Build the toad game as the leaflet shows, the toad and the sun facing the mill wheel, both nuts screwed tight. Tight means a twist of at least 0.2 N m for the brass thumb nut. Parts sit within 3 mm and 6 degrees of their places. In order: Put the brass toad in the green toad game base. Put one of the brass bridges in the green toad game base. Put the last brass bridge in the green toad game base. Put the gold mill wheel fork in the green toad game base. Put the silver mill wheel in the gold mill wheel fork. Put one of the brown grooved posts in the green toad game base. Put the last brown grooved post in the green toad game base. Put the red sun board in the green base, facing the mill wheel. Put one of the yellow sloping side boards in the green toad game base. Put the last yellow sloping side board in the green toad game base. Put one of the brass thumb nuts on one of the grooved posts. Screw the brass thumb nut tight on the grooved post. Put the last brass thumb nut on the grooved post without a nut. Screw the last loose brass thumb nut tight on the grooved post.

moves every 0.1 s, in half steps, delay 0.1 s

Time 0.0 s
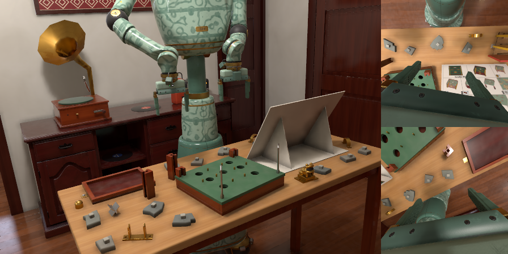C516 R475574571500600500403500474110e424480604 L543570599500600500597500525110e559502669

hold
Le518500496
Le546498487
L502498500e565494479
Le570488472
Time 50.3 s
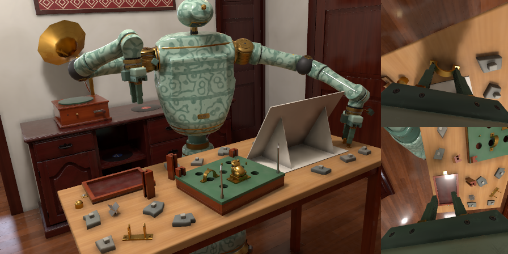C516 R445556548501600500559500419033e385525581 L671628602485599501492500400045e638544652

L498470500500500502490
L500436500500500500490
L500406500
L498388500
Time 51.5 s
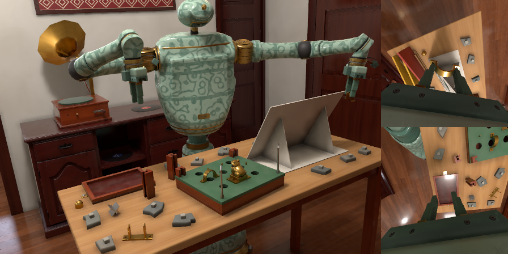C516 R445556548500600500559500419033e385525581 L669569601485599501491500400045e641525662

L432424464500514500500
L412450454500516500500
L402470446500518500500
L397482445500520502500
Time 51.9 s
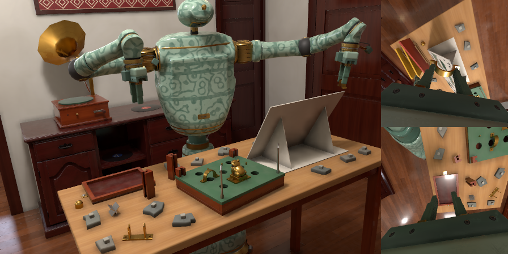C516 R445556548500600500559500419033e385525581 L653557592486599502481500402045e641523658

L395486444500520502500
L395488444500520502500
L397488445500518500500
L395486446500518500500
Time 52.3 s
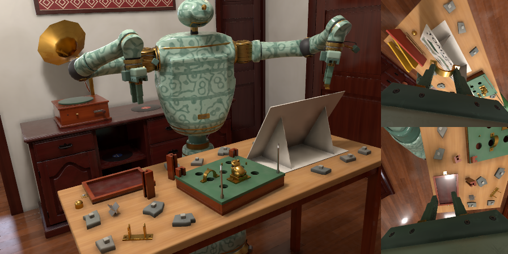C516 R445556548500600500559500419033e385525581 L632555581487599505467500406045e640523647

L395486446500520500500
L397488445500520502500
L397488445498520502500e476484430
L398488447498518502500e469476425
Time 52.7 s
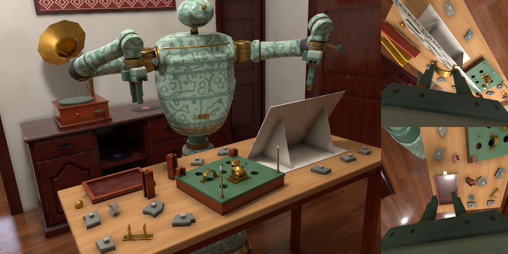C516 R445556548500600500559500419033e385525581 L607552568488599507452500412045e635521632

L398486447498518500500
L398486447500518500500
L398488447500520500500
L399488445498520500500
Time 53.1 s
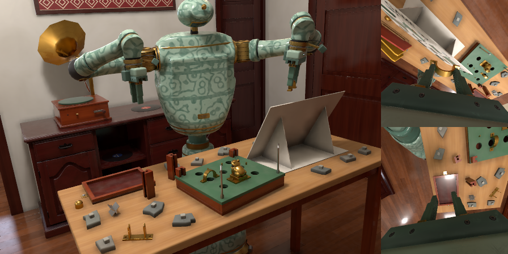C516 R445556548500600500559500419033e385525581 L588550558489599509442501418045e626516615

L397486445498518502500
L397486445498518502500
L400486447498518500500
L398488447498520500500
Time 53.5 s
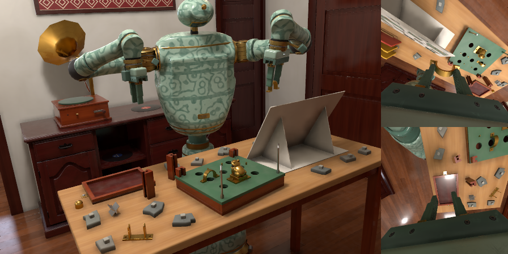C516 R445556548500600500559500419033e385525581 L564547545490599511430501428045e611514599

L397488445500520500500
L400498447500518502500
L407516449498516502500
L421544458498514502500
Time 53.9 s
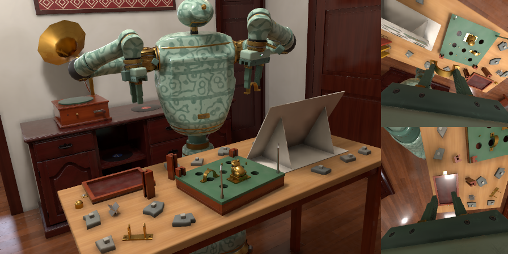C516 R445556548500600500559500419033e385525581 L546547536490599513422501437045e589513588

L446576471498510500500e441564474
L469602482498506500500e473582490
L490614492
L500618500
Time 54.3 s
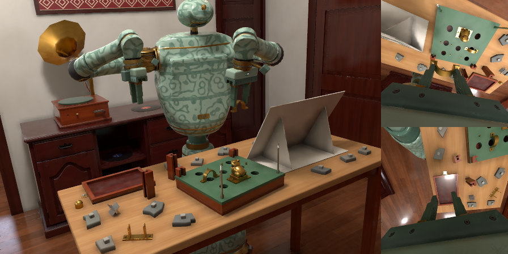C516 R445556548501600500559500419033e385525581 L538569531491599513419501441045e580527584

L505618503
L504616501
L502616500
L502610502e483572516
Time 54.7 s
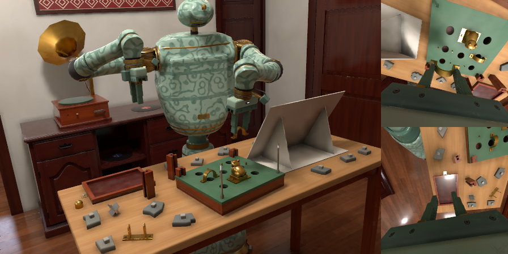C516 R445556548501600500559500419033e385525581 L538591531490599514419500441045e580543586

L502602502e483562516
L502584502
L502564502
L500540502
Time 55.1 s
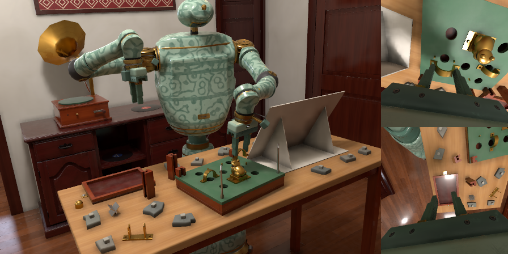C516 R445556548501600500559500419033e385525581 L538609532491599513419500441045e576553589

L500516500
hold
hold
hold
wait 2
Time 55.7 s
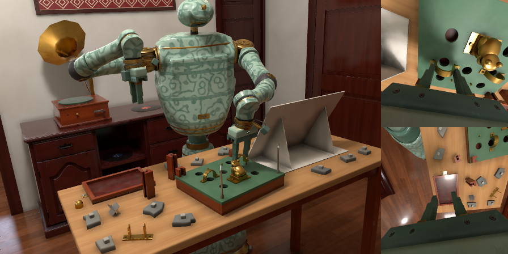C516 R445556548501600500559500419033e385525581 L538611531491599513419500441045e575554589

hold
L500498502
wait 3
L499500504498502498500
L499502506
L499506506498502498500
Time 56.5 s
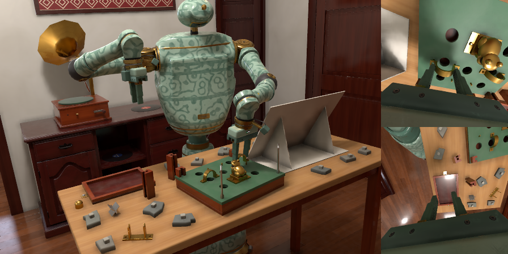C516 R445556548501600500559500419033e385525581 L538612532491599512419500442045e576554590

L501508504498502498500
L500508502
L500508500
L500510500
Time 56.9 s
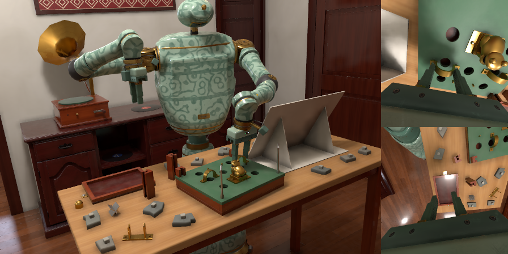C516 R445556548501600500559500419033e385525581 L538614532492599511418500442045e577555590

L500510502
L500510502
L500508502
hold
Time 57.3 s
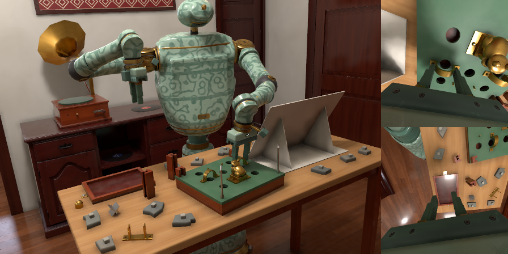C516 R445556548501600500559500419033e385525581 L538616532492599511418500442045e576556591

hold
L500498500
hold
hold
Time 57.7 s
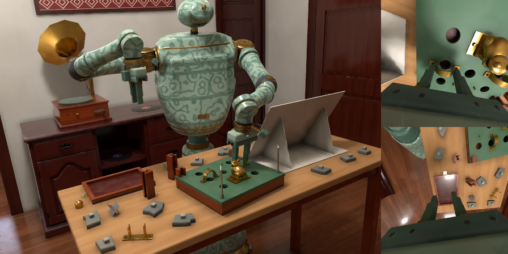C516 R445556548501600500559500419033e385525581 L538616532492599511418500442045e576556591

hold
L500500502500500500517
hold
hold
hold
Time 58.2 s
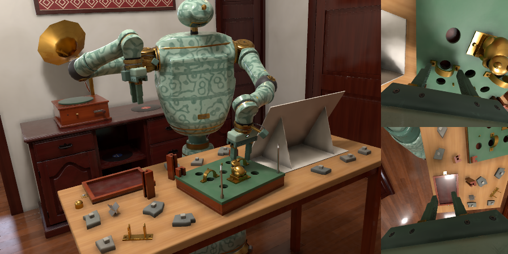C516 R445556548501600500559500419033e385525581 L538616532492599511418500442062e576556591

L500498500
R500486500 L500484500
R500470500 L498466502
R500464502e503472497 L500448502
R500466502500500502500e500466500 L500432502
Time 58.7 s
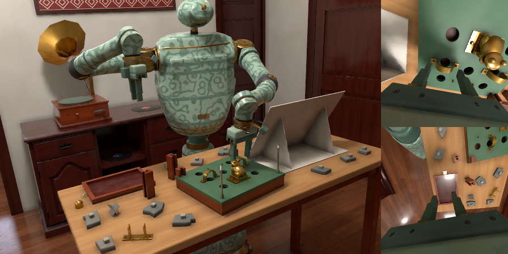C516 R445551548501600500559500419033e386522581 L538610533492599511418500442062e578554590

R500476502 L500414502
L504402507500500500500
L514404524
L527414545500500498500
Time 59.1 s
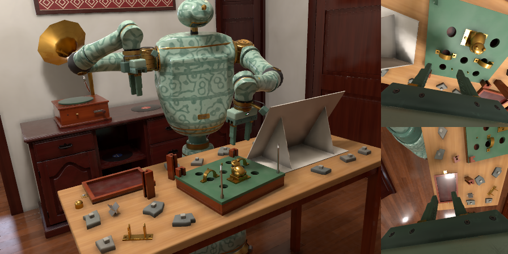C516 R445548548500600501559500419033e386518580 L539591534492599510418499442062e584545588

L540434567500500498500
L548450584498500498500
L551460589500500498500
L553464589500500498500
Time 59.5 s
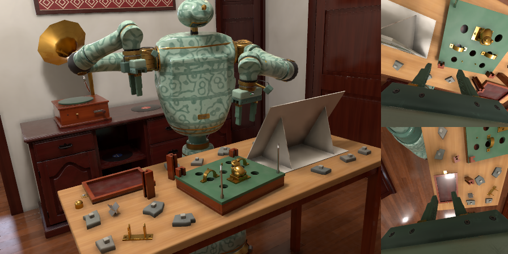C516 R445548548500600500559500419033e386518580 L548579550494600507418499442062e603539595

L556464584499500496500
L563462580499500496500
L570462574
L577462569500500498500
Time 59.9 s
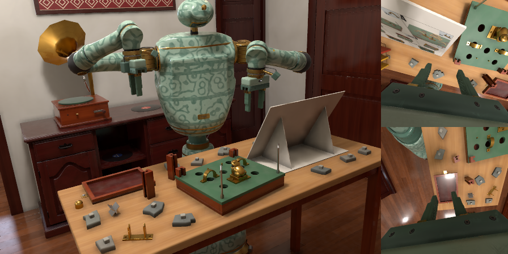C516 R445548548500600500559500419033e386518580 L561571566496600505419499442062e619533607

L584462561499500496500
L588462552499500496500
L590464545500500498500
L593464540498500498500
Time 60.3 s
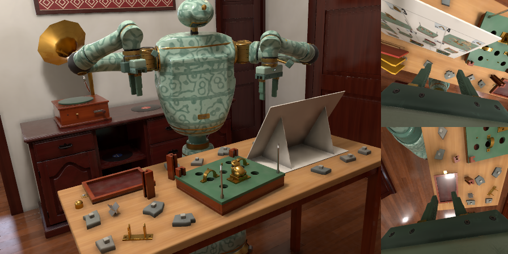C516 R445548548500600500559500419033e386518580 L579564577497600502419499442062e632527624

L595464538497500497500
L592466535
L574472528499500496500
L556480520
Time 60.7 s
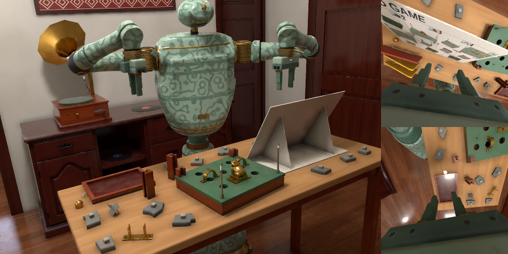C516 R445548548500600500559500419033e386518580 L597557584499600500419499442062e638523640

L534486513500500498500
hold
hold
hold
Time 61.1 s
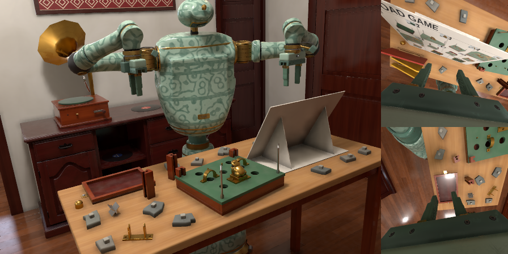C516 R445548548500600500559500419033e386518580 L601555586500600500419500442062e639523644

L500500500
hold
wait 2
B500499501
R500498502 B499495506
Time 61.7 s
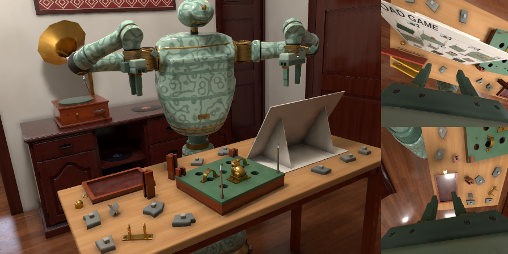C516 R446548548500600500559500420033e386518580 L601555586500600500419500442062e639523644

B499489514
B498482524
B497475533
B497468541
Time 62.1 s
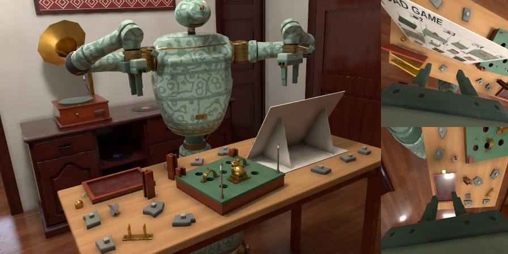C516 R446548544500600500564500423033e385518572 L599555591500600500423500437062e633523652

B496462549
B496457556
B496452562
B496448566
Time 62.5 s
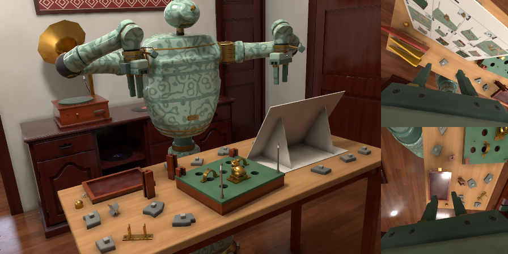C516 R448548534500600500576500434033e383518552 L591555605500600500433500425062e615523670

B496446569
B496445571
B496443573
B496444572
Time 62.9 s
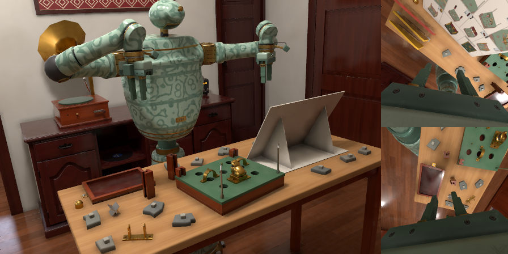C516 R452548521500600500587500451033e385518525 L578555620500600500450500413062e589523688

B496445571
B496448567
B496450564
B496454559
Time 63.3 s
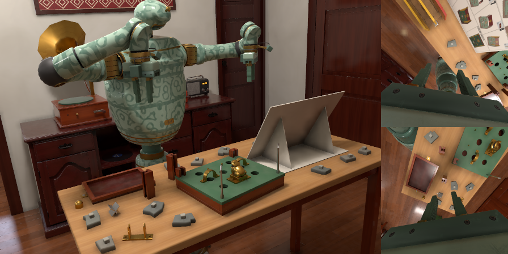C516 R460548509500600500596500472033e392518501 L561555633500600500470500405062e560523701

R500500500 B496459552
B496465545
B497472536
B498478528
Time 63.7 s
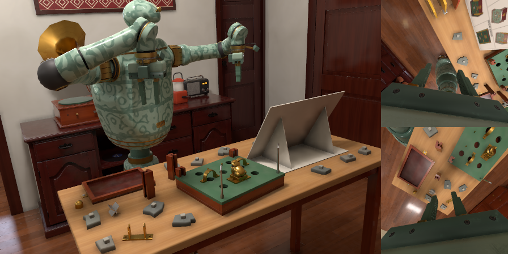C516 R465548503500600500598500483033e400518485 L551555638500600500481500402062e539523706

B498485519
B499493510
hold
hold
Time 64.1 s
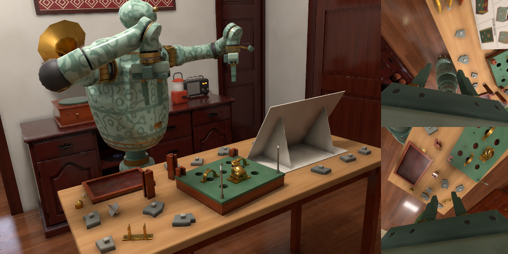C516 R467548502500600500599500486033e403518481 L549555639500600500485500401062e533523707

hold
hold
hold
hold
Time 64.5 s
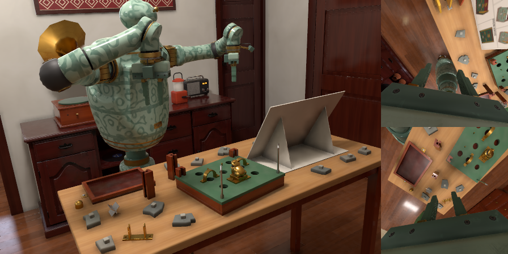C516 R467548501500600500599500486033e403518481 L549555639500600500485500401062e533523707

R497516486500500500540
R491536469500498500500
R485558452500496500500
R482570440500496500500
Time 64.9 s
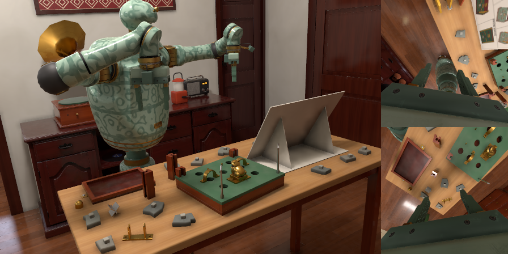C516 R465557494499600500599501488073e399523481 L549555639500600500485500401062e533523707

R483578434500496500500
R483580432
R481580433500496498500
R480580431498496498500
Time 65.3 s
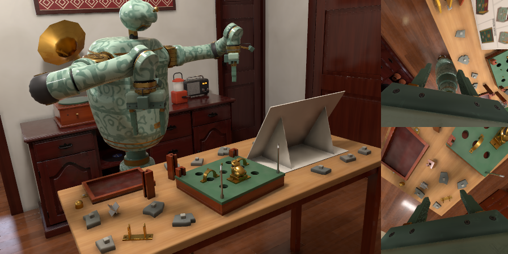C516 R462572482499600501600501490073e391529483 L549555639500600500485500401062e533523707

R482580430498496498500
R482580430500496498500
R482582430500496500500
R482582430498496500500
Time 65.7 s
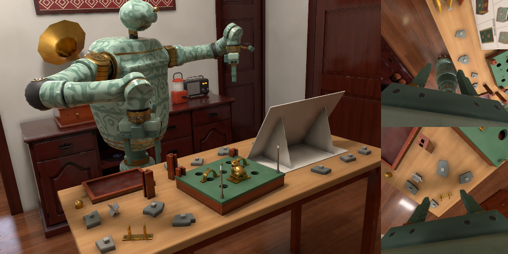C516 R458589467499600501600501493073e388533484 L549555639500600500485500401062e533523707

R483580432498496498500
R483580432498496498500
R483580436498496498500
R486578446500496498500
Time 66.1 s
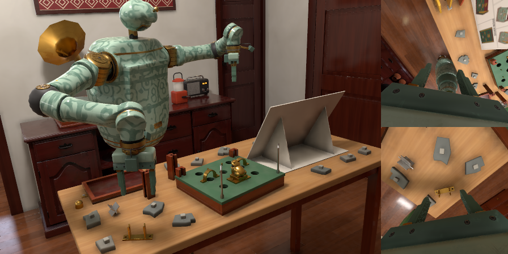C516 R454606453499600501600501496073e391538484 L549555639500600500485500401062e533523707

R492564465
R496548482
R499526494
R500508500
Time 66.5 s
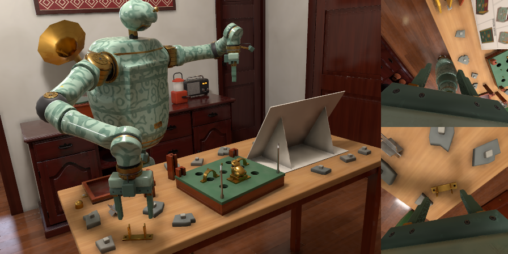C516 R453617448500600501600500497073e394543485 L549555639500600500485500401062e533523707

hold
hold
R500500500
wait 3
R498516502
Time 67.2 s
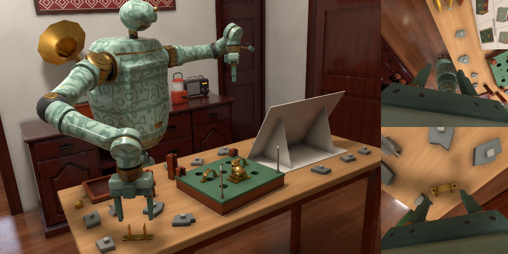C516 R453617448500600500600500497073e394543485 L549555639500600500485500401062e533523707

R497536503
R496548501
R498544500e513514501
R500536502
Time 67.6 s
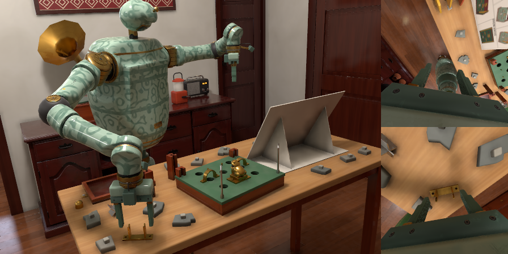C516 R453625448500600501600500497073e396546485 L549555639500600500485500401062e533523707

R500524500
R498514500
hold
hold
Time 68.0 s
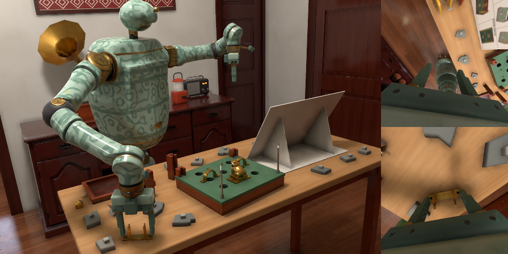C516 R452629448500600500600500497073e397548485 L549555639500600500485500401062e533523707

hold
hold
R500498500500500500460
R500498500500500500460
R500500500500500500460
